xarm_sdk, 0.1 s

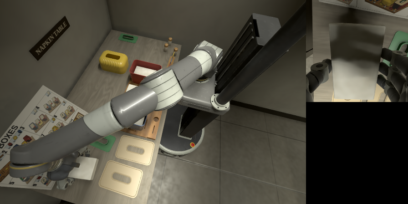R 505 588 140, 0 1 -100, 13 -99 -1, 85, tips 0 -58 176, 30 51 178, 0 51 178, -30 51 178. Base. Camera 204 553 836, 7 -48 -88, -96 -26 7
arm.set_servo_cartesian([505.0, 588.3, 140.4, -179.5, -0.2, 7.7])
arm.set_gripper_position(477)
arm.move_thumb(0.0, -58.0, 176.1)
arm.move_index(30.3, 50.6, 178.2)
arm.move_middle(0.0, 50.8, 178.3)
arm.move_ring(-30.3, 50.9, 178.4)
base.move(0.0, 0.0, 0.0)

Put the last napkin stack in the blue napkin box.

arm.set_servo_cartesian([488.3, 551.6, 158.1, -180.1, 0.0, 7.7])
arm.set_gripper_position(394)
arm.move_thumb(0.0, -47.8, 176.1)
arm.move_index(30.3, 45.0, 178.1)
arm.move_middle(0.0, 45.1, 178.1)
arm.move_ring(-30.3, 45.3, 178.3)
base.move(0.0, 0.1, 0.0)
